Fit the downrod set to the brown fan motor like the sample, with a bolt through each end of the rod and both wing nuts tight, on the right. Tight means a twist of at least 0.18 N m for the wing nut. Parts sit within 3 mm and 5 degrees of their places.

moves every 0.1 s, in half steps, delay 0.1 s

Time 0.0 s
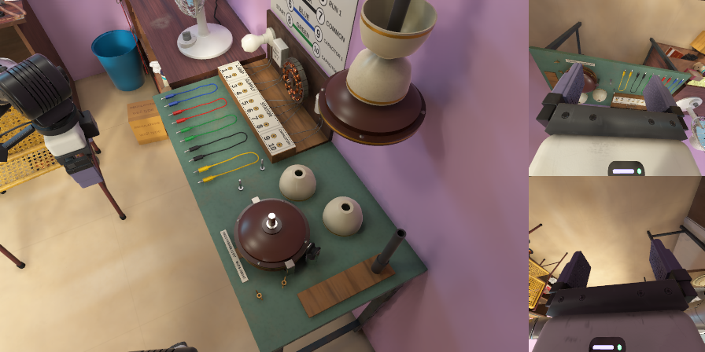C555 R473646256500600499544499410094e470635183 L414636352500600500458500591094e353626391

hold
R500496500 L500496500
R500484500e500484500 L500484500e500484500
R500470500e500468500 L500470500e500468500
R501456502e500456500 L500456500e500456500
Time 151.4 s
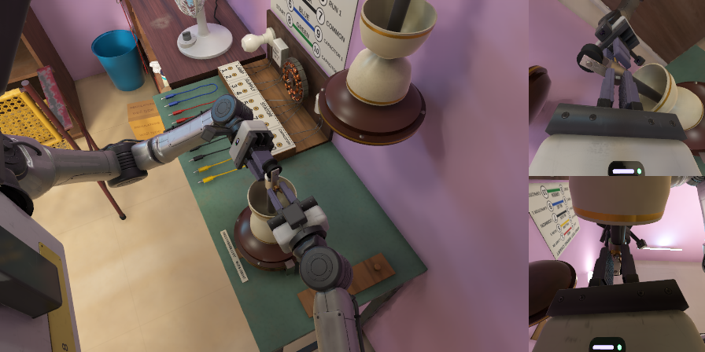C555 R503649343457507590413524457016e522652220 L499649352544501410459589481012e406685386

R505500485529494439500e487524489 L500500500464500580500
R501500495541494413500e483532499 L500500500460498582500
R498500501547492400500e479540508 L498500501460498582500
R498500501548492397500e476542510 L498500501460500582500
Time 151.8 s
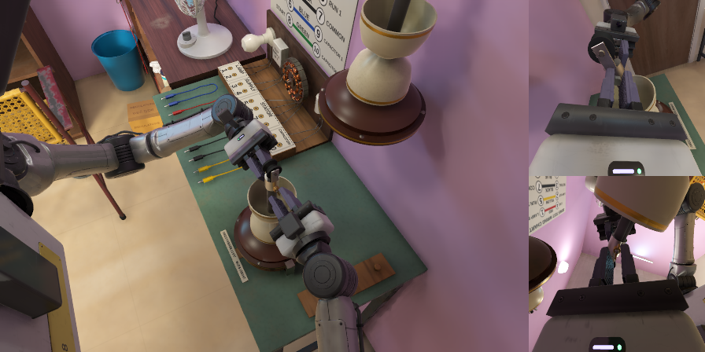C555 R504649341457507590433565463016e519657218 L499649351543501410422550463012e404681391

R500500500550492396500e476538510 L500500500460500585500
R500500500550492396500 L500500500460500585500
R501502502548492397500 L500500500461500584500
R499500503546494401500 L498500501464500577500
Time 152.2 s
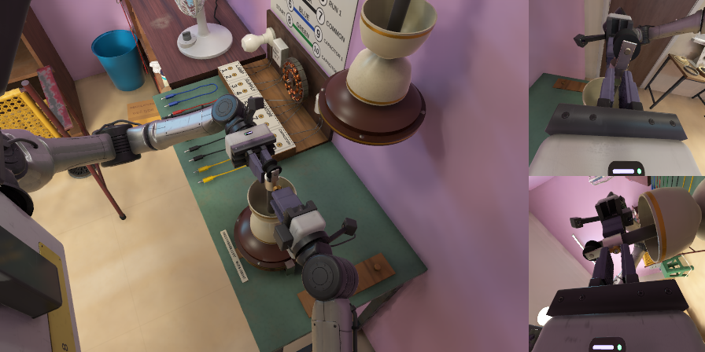C555 R504649341457507590500600492016e514665220 L499649351543501410411485457012e402677396

R496500512536494423500 L500500500476500549500
R490500518521496457500 L500500500494500513500
R492500514493502516500e508490509 L500500500515500470500
R499500505468506568500 L500500500531500435500
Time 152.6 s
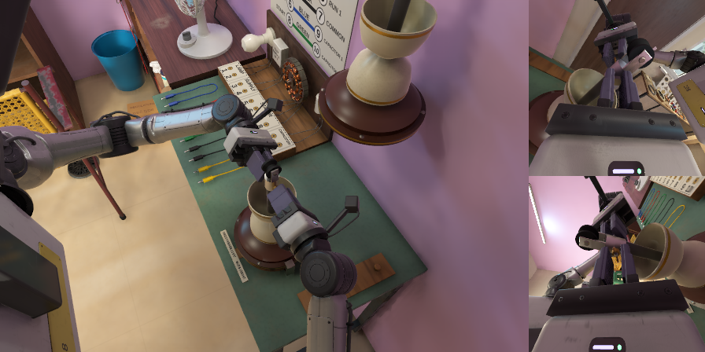C555 R504649343457507590551584518016e510671224 L499648351543501410423448463012e402673400

R502500499456508594500 L501500497538500419500
R502500499453508598500 L501500497539502416500
R500500500455506597500e523468491 L499500498539502416500
R500500500454506599500e524464490 L500500500539502416500
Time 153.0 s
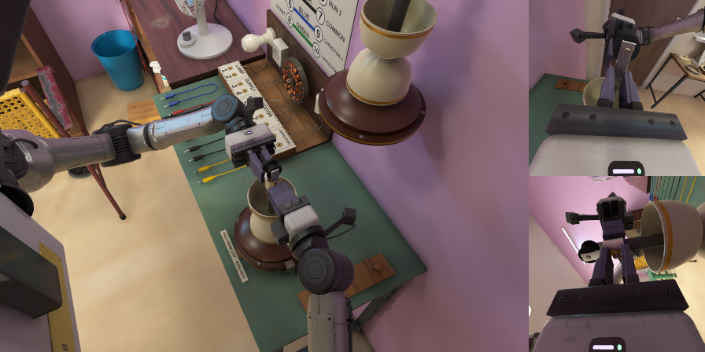C555 R503649344457507590498600491016e514666223 L499649351543501410410503457012e403678395

R502500499453508598500 L499498498539500416500
R502500499453508598500 L500500500539500416500
R500500500453508598500 L500500500539500416500
R501500497460508589500 L500500500534502428500
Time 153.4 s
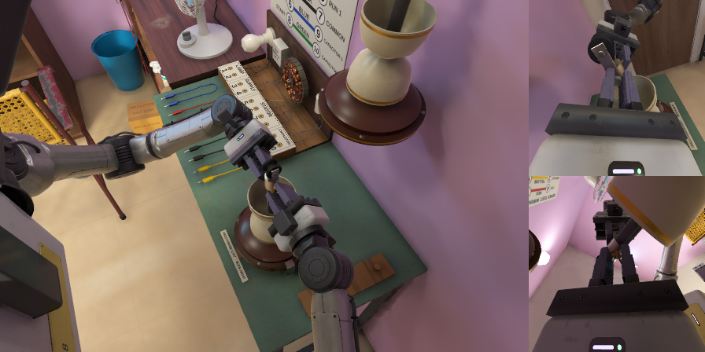C555 R503649344457507590434566463016e519658221 L499649351544501410431565467012e405683389

R504500488480504545500 L500500500509500483500
R508500481504498491500e499500482 L500500500480500545500
R505500485527494440500e489520490 L498500501464500577500
R502500496542494410500e480534502 L500500500461500584500
